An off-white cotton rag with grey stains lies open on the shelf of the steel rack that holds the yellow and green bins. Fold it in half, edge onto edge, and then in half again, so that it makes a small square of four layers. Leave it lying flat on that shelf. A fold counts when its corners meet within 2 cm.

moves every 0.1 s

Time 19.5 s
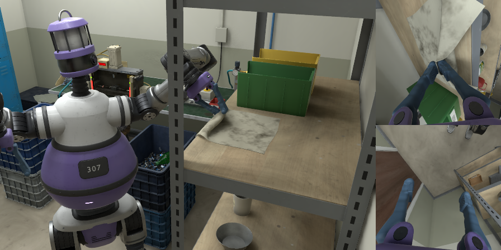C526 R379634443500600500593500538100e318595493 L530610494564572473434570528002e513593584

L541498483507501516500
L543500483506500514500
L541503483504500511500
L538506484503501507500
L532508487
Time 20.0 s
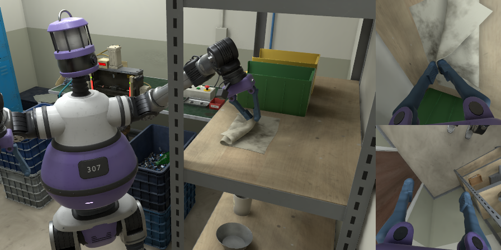C526 R379634443500600500593500538100e318595493 L552612485545587479421550535002e511599567

L525509491499500498500
L518508494498500495500
L513508496498500494500
L507505497
L502502498499499499500
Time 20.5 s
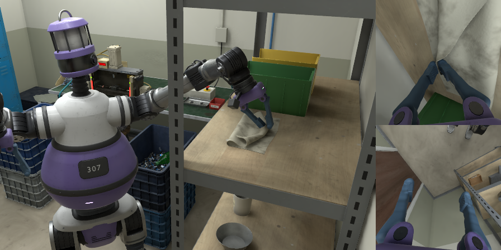C526 R379634443500600500593500538100e318595493 L559616482551583477424556534002e512602565

hold
hold
hold
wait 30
L502499500500500500516
L505497499500500499523
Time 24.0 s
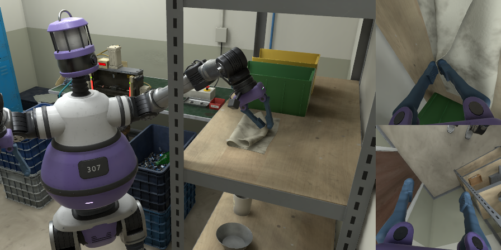C526 R379634443500600500593500538100e318595493 L559615482551583477424556533005e512602565

L509490496497498497500
L511482495492493495508
L502475499485479498500
L492471504477466504505
L487480506474461507500
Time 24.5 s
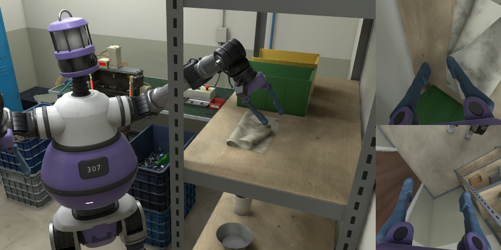C526 R379634443500600500593500538100e318595493 L561605481560577477421561496038e507599562

L488493506473460509505
L490499505473460510500e495494501
L490500505473460511505e494494499
L488500505473460510500
L488499505475461510500
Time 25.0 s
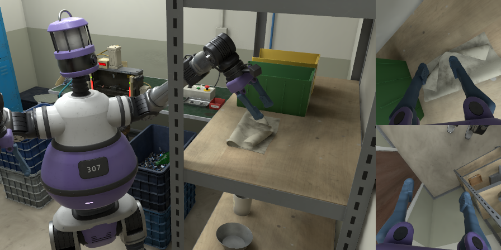C526 R379634443500600500593500538100e318595493 L555603484561578484448523418048e505596563

L491499504480470508500
L495500502487480505500
L498500501494490503500
L499501500498497501503
hold
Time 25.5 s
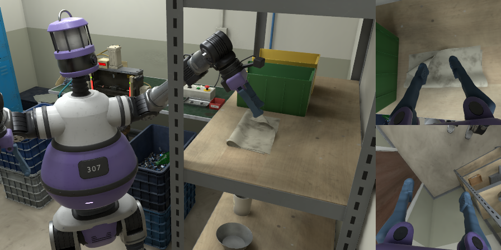C526 R379634443500600500593500538100e318595493 L552603485559580487478500402048e504596562

hold
hold
hold
hold
L513516497508514498460
L524532495515525497460
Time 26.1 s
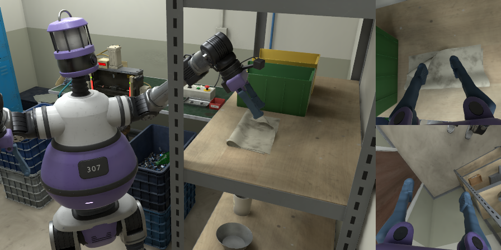C526 R379634443500600500593500538100e318595493 L554605485559580485469505405051e506597563

L519533496511517498460
L507523498503506499460
L499513500
L498508501
L499505500
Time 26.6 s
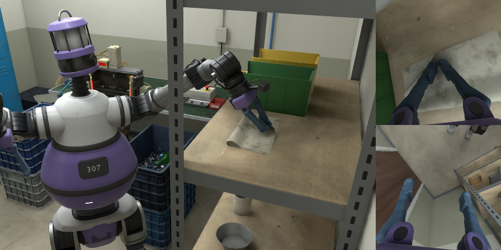C526 R379634443500600500593500538100e318595493 L558617484558580484455514412005e512601566

L501503500500500501519
L502501504497500502500
L503500508494500503536
L504502509494500503500
L505503509496500503519
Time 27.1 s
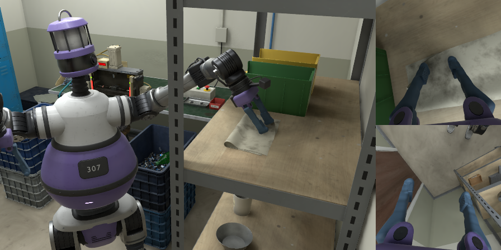C526 R379634443500600500593500538100e318595493 L559617487555580477455506411043e516602572

L505502510
L505501509499500501523
L506501509
L506501509499500501523
L505501509
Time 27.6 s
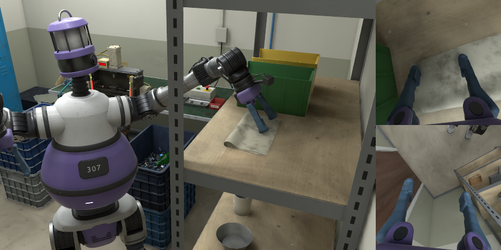C526 R379634443500600500593500538100e318595493 L562617492553581475454503411094e519603578

L505501509
L503501505
L500498501500500500490
L494484498
L487469494500499500472e482483486
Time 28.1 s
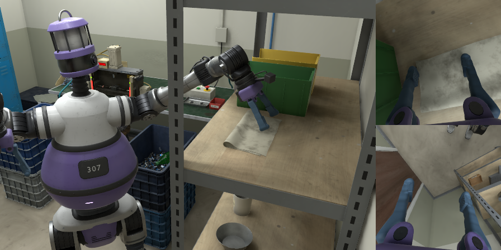C526 R379634443500600500593500538100e318595493 L563615494553581475454502411088e519602580

L476466487
L470472482
L481486487
L495497495
hold
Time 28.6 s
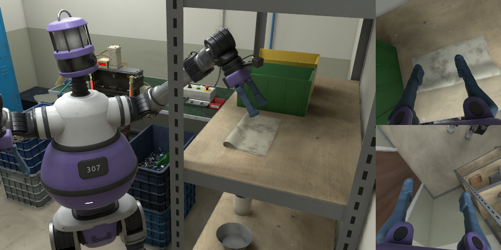C526 R379634443500600500593500538100e318595493 L552603488553581475455502411070e510596571

L501500501
hold
hold
L487506487499499500497
L474512475499497501496
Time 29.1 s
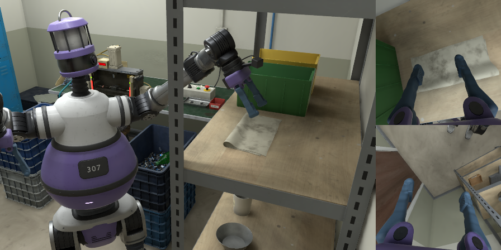C526 R379634443500600500593500538100e318595493 L550604486553581475456501410070e510596570

L467514469499495501500
L469514471499495500500
L482516483
L495517496
L502514501
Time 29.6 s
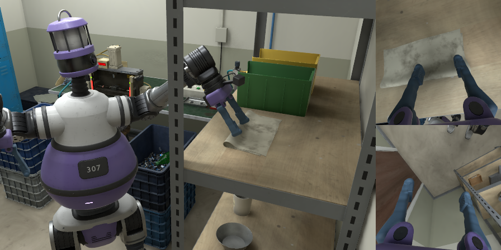C526 R379634443500600500593500538100e318595493 L538612474555581477461500408066e505597562

L501509501
L498504500
L496501501
L496500503
L496500503
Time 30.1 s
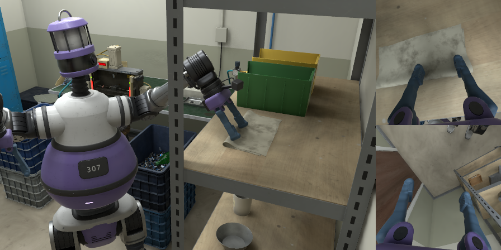C526 R379634443500600500593500538100e318595493 L537615475555581477461500408066e507598563

L495500502
L495500501
hold
L499498501
L500492500
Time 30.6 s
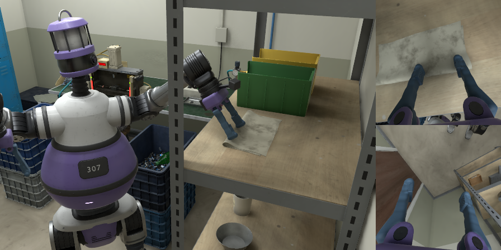C526 R379634443500600500593500538100e318595493 L535615476554581477461500408066e507597564

L502484500
L515474500499500499500
L527468499
L521479499
L507494500500500499500
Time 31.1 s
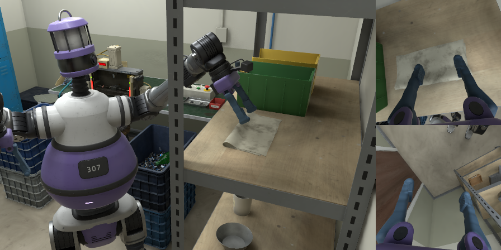C526 R379634443500600500593500538100e318595493 L543602476555580476461499408066e501596558

hold
hold
L510511499499482496503
L519523499499466493504
L517530497499469493500
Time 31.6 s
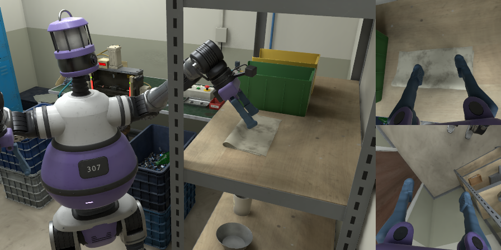C526 R379634444500600500593500538100e318595493 L548607476563577491486500401070e497599551

L511531498499477494500
L507522501500487497500
L502511502500496499500
L499505501
L499502500500502501500
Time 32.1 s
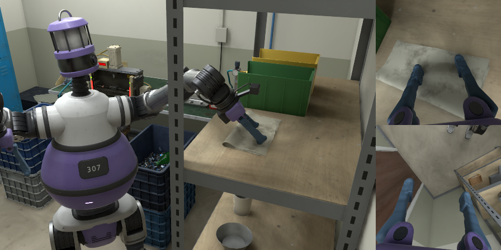C526 R379634443500600500593500538100e318595493 L551617476568573505508499400070e497604547

L499503499500507504500
L497503499500513507500
L495503500501518510500
L493503501501523511500
L490503503502527510500e522494531
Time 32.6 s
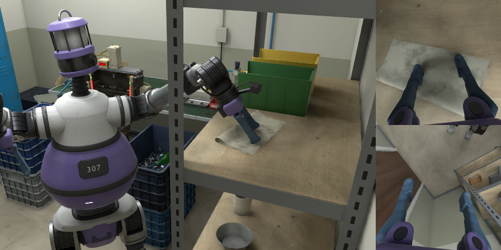C526 R379634443500600500593500538100e318595493 L548617476557581489481500402070e504601556

L488503504503530508500
L485503506503533506500
L484503508502534504500
L484503509502534503500
L484503510503534503500
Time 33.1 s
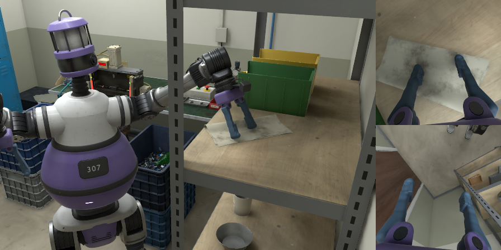C526 R379634443500600500593500538100e318595493 L540617480535586464429500430070e516602572

L484503510503533502500
L486503510503532502500
L488503509503529502500
L491503508503526501500
L493503507502521500500
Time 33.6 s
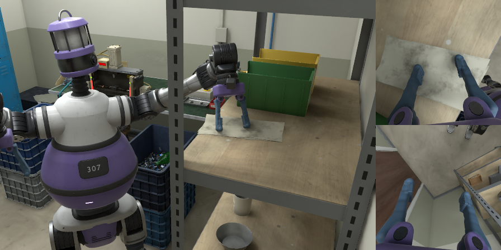C526 R379634443500600500593500538100e318595493 L533617485510589456402500478070e523607579

L495503506502516500500
L497503503502509500500
L498500501501504499496
L494488503501502494500e493489501
L488474506502502488490
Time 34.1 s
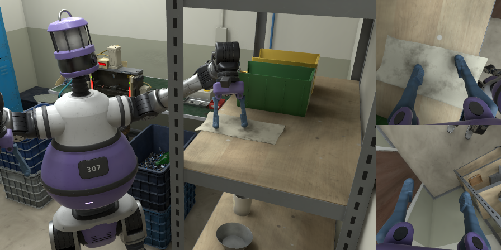C526 R379634443500600500593500538100e318595493 L531616487506590456400504494066e522606580

L479467510503502481496
L475471511504502478500
L484483508502501485500
hold
hold
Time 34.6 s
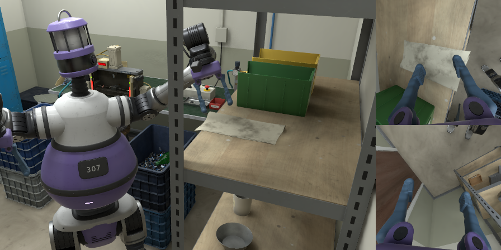C526 R379634443500600500593500538100e318595493 L522604491530586459405531497062e516598582

hold
hold
hold
hold
hold
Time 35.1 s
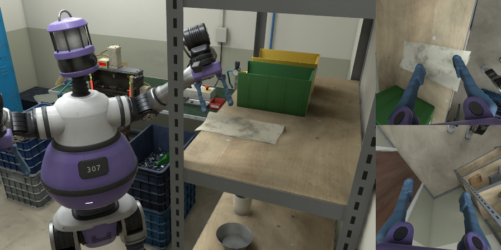C526 R379634443500600500593500538100e318595493 L523604491529587459405531497062e516598581

hold
L493502506502501489497
L486504514503502476491
L480505522504502464500
L476507527505502457495e491484519
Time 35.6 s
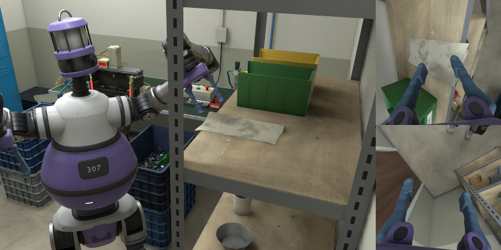C526 R379634443500600500593500538100e318595493 L517606497556574462420560501053e515595586

L474510528505503455500e487483514
L476515524505503457500e486485506
L488527513504502469500e491493496
L502535502503501482500
L516527494502500492500
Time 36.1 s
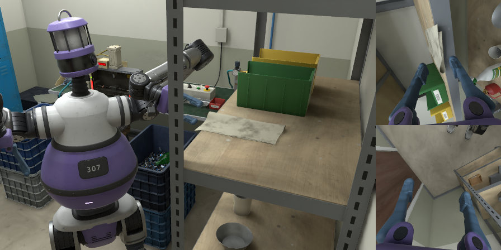C526 R379634443500600500593500538100e318595493 L509617507589526462476597508048e511590588

L524513490501500498500
L521504491
L514501494500500500474
hold
L501499499500500500460
